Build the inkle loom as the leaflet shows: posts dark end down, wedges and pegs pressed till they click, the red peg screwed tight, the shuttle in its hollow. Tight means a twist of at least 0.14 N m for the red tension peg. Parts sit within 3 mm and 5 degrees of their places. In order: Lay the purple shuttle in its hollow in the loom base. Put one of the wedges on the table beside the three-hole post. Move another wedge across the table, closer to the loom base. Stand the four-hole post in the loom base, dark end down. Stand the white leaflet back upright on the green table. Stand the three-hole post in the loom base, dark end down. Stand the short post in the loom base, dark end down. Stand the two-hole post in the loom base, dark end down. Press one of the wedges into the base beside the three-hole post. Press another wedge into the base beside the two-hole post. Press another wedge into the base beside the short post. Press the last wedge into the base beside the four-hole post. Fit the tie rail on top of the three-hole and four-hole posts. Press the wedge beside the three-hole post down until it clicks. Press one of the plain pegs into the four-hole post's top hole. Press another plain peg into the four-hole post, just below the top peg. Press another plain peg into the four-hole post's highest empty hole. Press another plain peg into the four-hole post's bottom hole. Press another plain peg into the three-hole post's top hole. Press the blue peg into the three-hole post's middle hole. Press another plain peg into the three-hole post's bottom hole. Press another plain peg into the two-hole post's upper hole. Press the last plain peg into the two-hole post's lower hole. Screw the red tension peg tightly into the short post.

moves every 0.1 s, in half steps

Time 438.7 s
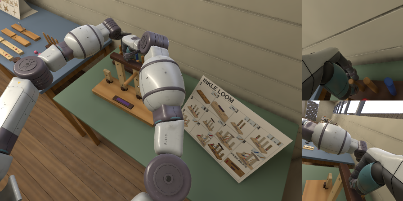C553 R469638417470594519460470586000t519557651i525567656m509556579e507621277 L452685496500600500489500401009t521460653i534432655m509429655e371629385

Lt502487496m499505497
Lm500506498
Lt501489497
hold
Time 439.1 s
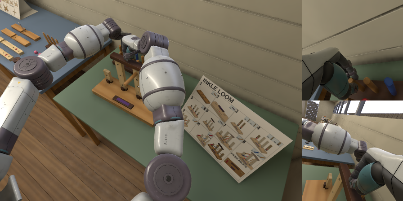C553 R469638417470594519460470586000t519557651i525567656m509556579e507621277 L452685496500600500489500401007t522458653i534431655m509429654e371629385

hold
L502490506
L501466504
L496440495504502500500t501488497i499507498m499506497
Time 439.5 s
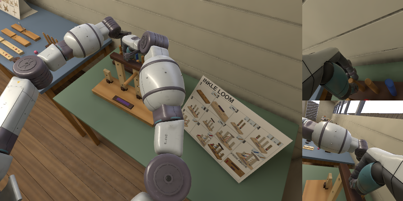C553 R469638417470594519460470586000t519557651i525567656m509556579e507621277 L452683496500600500489500401007t522458653i534431655m509429655e371628385

L487426482511504502500e440464499
L475418469518506502500e407462496
L469412458522508502500t501486496m500507497e393462489
L465414451525508504500t501485495i498508497
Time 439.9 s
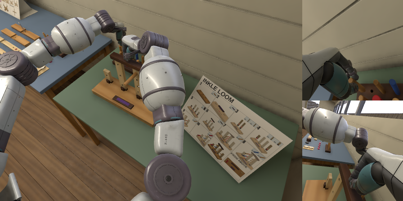C553 R468638417470594519460470586000t519557651i525567656m509556579e507621277 L447664490500599512485512402007t522457653i534431655m509430654e355621384

L463416448527508503500t501484495m500508497
L463422446529510502500m499508496
L462424444529512504500
L463426437531512503500
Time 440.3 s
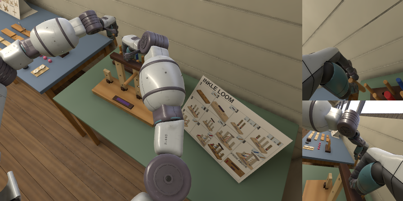C553 R469638417470594519460470586000t519557651i525567656m509556579e507621277 L440646478499594533478532408006t522457653i534432655m508430654e334620380

L465428434531514503500e408512472
L466438432533516503500e412520471
L468446431533518503500e416530470
L469456428532518501500
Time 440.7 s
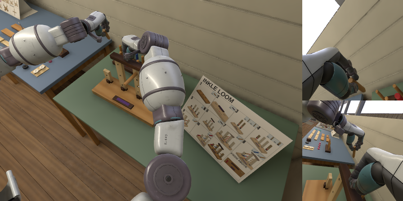C553 R469638417470594519460470586000t519557651i525567656m509556579e507621277 L433631464503584555469553421006t522457653i534432655m508430654e316624374

L471460430532520501500
L474468431531520503500
L478472431531522503500
L483478432531522503500
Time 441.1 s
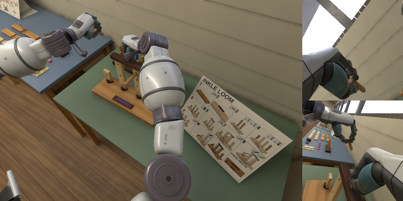C553 R468638417470594519460470586000t519557651i525567656m509556579e507621277 L428622451510571570460567437006t522457653i534432655m508430654e301631367

L487482432531522503500
L492488433532522505500
L496492433533522507500
L501498434531522508500
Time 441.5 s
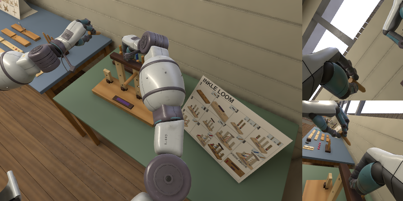C553 R469638417470594519460470586000t519557651i525567656m509556579e507621277 L425616434521552583449578464006t522457653i534432655m508430654e290637359

L507502433531522510500
L513510433532522511500
L518518434530522512500e470522471
L525532435530522512500e476522475
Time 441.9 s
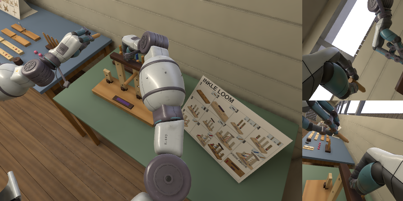C553 R468638417470594519460470586000t519557651i525567656m509556579e507621277 L427615419530534589440579490006t522457653i534432655m508430654e282640353

L533546434529522515500e480518480
L542564435529522515500e489510487
L544578436527520515500e495510493
L548590441525518514500
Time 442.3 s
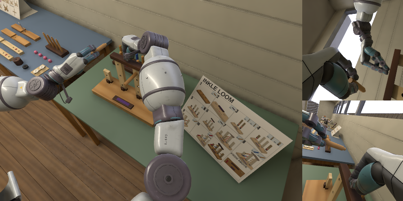C553 R469639417471594519460470586000t519557651i525567656m509556579e507621277 L434624404540519589433573514006t522457653i534432655m508430654e280643350

L549594449522516513500
L551600455518514513500t500485495i498509497m500507497
L550602458515512511500
L551602460515512511500t500487496i498507497m500506497
